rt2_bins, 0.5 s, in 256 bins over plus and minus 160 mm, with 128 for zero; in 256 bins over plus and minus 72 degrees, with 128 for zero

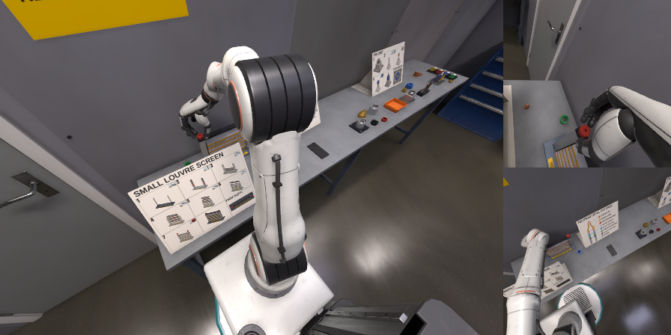R 637 -36 234, 0 -1 -100, 78 63 0, 34, tips 21 39 176, 33 94 178, 9 95 178, -14 57 94, -31 56 85. Base. Head -34 52. Camera 4 114 778, 51 -34 -79, -56 -83 0

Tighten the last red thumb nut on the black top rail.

0 128 127 127 128 128 191 191 128 128 128 128 128 128 128 128 128 128 128 128 128 128 128 128 128 128 128 128
